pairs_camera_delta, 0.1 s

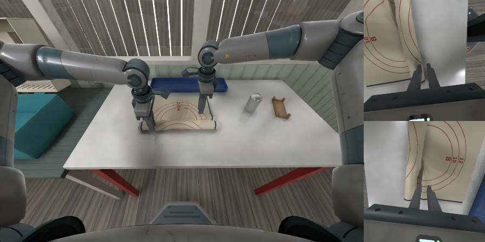R 94 -58 608, 0 66 75, -1 -75 66, 18. L -137 26 564, 0 66 76, 1 76 -66, 18. Base. Head 0 49. Camera 1333, 0 -66 -75

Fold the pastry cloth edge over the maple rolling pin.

R: position x=+6 y=-24 z=+34 rotation rx=+0.4 ry=+0.1 rz=+0.0 | L: position x=+0 y=+0 z=+0
